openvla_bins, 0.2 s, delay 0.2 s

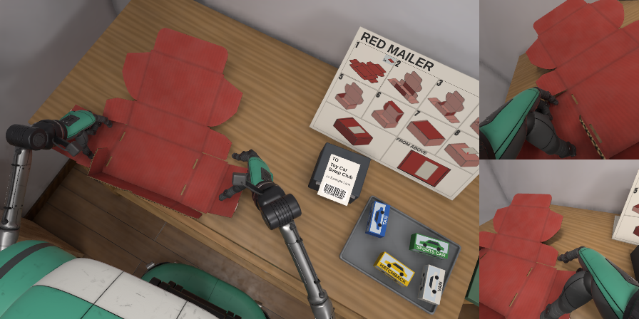R -20 40 920, -63 17 76, 32 -83 45, 96, tips 15 -12 123, 23 101 126, 6 107 125, -10 40 66, -22 39 59. L -380 -55 1019, 14 40 90, -39 86 -32, 58, tips 15 3 125, 15 -96 125, 6 -44 74, -10 -40 66, -21 -39 60. Base. Camera 960, 2 -34 -94

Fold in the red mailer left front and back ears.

128 128 128 128 128 128 255 128 128 128 128 128 128 128 128 128 128 128 128 128 128 128 128 128 128 128 128 128 114 128 128 128 128 128 128 128 128 128 128 128 128 128 128 128 128 128 128
